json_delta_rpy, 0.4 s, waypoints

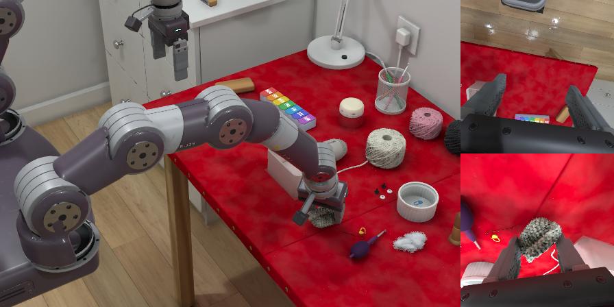R 644 -181 796, 32 21 -92, -57 82 -1, 53. L 464 182 1043, 0 0 -100, 0 100 0, 94. Camera -157 -1131 1958, 39 67 -63, 86 -51 -1

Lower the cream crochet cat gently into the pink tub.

{"right": {"position": {"x": -6.9, "y": 35.4, "z": 56.9}, "rotation": {"roll": -0.4, "pitch": 0.8, "yaw": -8.2}, "grip": 0.55}, "left": {"position": {"x": -0.4, "y": 0.1, "z": 0.1}, "rotation": {"roll": 0.0, "pitch": -0.1, "yaw": 0.0}}}
